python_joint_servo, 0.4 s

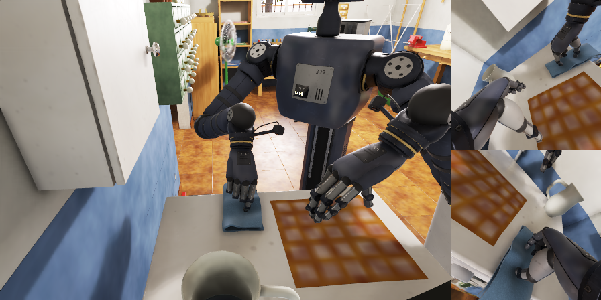R joints 46 17 -54 111 34 -85 19, 493 28 871, 7 -5 -100, 70 72 1, 30, tips 14 15 125, 14 75 126, 6 44 74, -10 40 66, -21 39 60. L joints 35 42 -5 117 66 -98 -4, 497 260 986, 4 -3 -100, -79 62 -5, 96, tips 15 12 123, 21 -106 124, 4 -106 125, -13 -107 122, -28 -104 102. Torso joints 644. Camera 923 362 1321, -64 -60 -48, -67 74 -2
right.servo_j([0.798, 0.292, -0.947, 1.930, 0.590, -1.478, 0.329])
right.gripper.move(0.030)
right.move_thumb(0.014, 0.015, 0.125)
right.move_index(0.014, 0.075, 0.126)
right.move_middle(0.006, 0.044, 0.074)
right.move_ring(-0.010, 0.040, 0.066)
right.move_little(-0.021, 0.039, 0.060)
left.servo_j([0.604, 0.732, -0.089, 2.047, 1.154, -1.710, -0.063])
left.gripper.move(0.096)
left.move_thumb(0.015, 0.012, 0.123)
left.move_index(0.021, -0.106, 0.124)
left.move_middle(0.004, -0.106, 0.125)
left.move_ring(-0.013, -0.107, 0.122)
left.move_little(-0.028, -0.104, 0.102)
torso.move(0.644)

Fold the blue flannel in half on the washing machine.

right.servo_j([0.803, 0.279, -0.952, 1.901, 0.584, -1.463, 0.322])
right.gripper.move(0.013)
right.move_thumb(0.015, 0.026, 0.125)
right.move_index(0.015, 0.066, 0.126)
right.move_little(-0.022, 0.039, 0.060)
left.servo_j([0.605, 0.732, -0.090, 2.044, 1.154, -1.709, -0.065])
